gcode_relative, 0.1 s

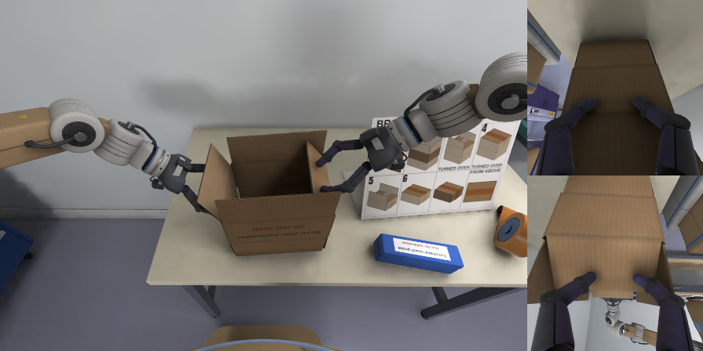R 419 -130 251, 2 71 -71, -100 2 0, 54, tips 0 -36 146, 0 34 146. L 424 103 171, -1 -71 -70, 100 -3 1, 54, tips 0 35 146, 0 -36 146. Base. Head 0 50. Camera 96 0 636, 64 0 -77, 0 -100 0

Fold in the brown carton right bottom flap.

T1 G91 G1 X0.2 Y8.6 Z-10.6 A0.0 B0.0 C0.0 S54.6
T2 G91 G1 X0.0 Y0.0 Z0.0 A0.0 B0.0 C0.0 S53.9
